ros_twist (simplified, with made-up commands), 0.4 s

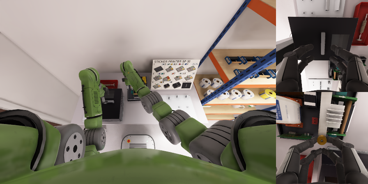R 566 79 107, 0 0 -100, -98 -19 0, 17, tips 18 -17 146, 18 17 146, -18 5 145, -18 -5 145. L 409 253 202, 0 0 -100, 100 0 0, 46, tips 18 31 147, 18 -31 147, -18 -31 146, -18 31 147. Base. Head 0 60. Camera 101 2 827, 50 0 -87, 0 -100 0

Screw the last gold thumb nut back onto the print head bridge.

right_twist: {linear: {x: 0.006, y: 0.001, z: 0.000}, angular: {x: 0.00, y: -0.01, z: -0.34}}
right_gripper: {position: 0.003}
right_thumb: {thumb_x: 0.000, thumb_y: 0.000, thumb_z: 0.000}
right_index: {index_x: 0.000, index_y: 0.000, index_z: 0.000}
right_middle: {middle_x: 0.000, middle_y: 0.000, middle_z: 0.000}
right_ring: {ring_x: 0.000, ring_y: 0.000, ring_z: 0.000}
left_twist: {linear: {x: 0.000, y: 0.000, z: 0.000}, angular: {x: 0.00, y: 0.00, z: 0.00}}
left_gripper: {position: 0.046}
left_thumb: {thumb_x: 0.000, thumb_y: 0.000, thumb_z: 0.000}
left_index: {index_x: 0.000, index_y: 0.000, index_z: 0.000}
left_middle: {middle_x: 0.000, middle_y: 0.000, middle_z: 0.000}
left_ring: {ring_x: 0.000, ring_y: 0.000, ring_z: 0.000}
cmd_vel: {linear: {x: 0.000, y: 0.000}, angular: {z: 0.000}}
head: {pan: 0.00, tilt: 0.00}
